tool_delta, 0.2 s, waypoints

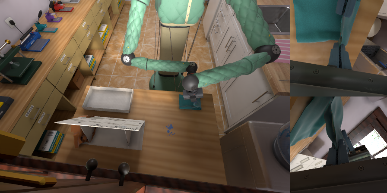R 290 787 514, -11 11 -99, 83 -54 -15, 2. L 287 783 436, 34 94 -4, 93 -35 -11, 2. Base. Camera 868, -4 85 53, 100 5 0

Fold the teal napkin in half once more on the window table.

R503466502500499535498 L500467511484500500498 B501500500
